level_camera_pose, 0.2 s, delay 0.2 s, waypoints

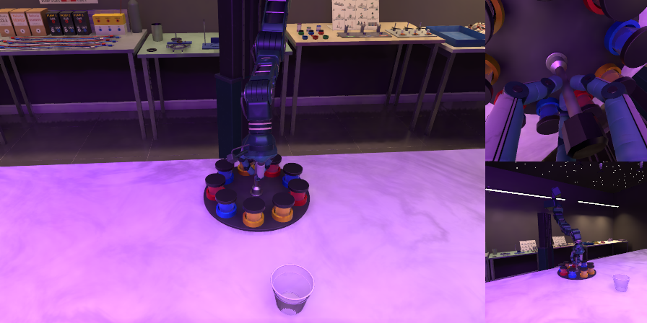R 43 586 854, -3 96 28, -10 -29 95, 13, tips 0 -14 152, 13 7 153, -13 7 152. Base. Camera 671, 0 54 84, 100 0 0
R511646463497596528490471595013t500500500i500500500m500500500 B500500500

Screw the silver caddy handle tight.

R511646463488596526459471587016t500498499i502501499m498501499
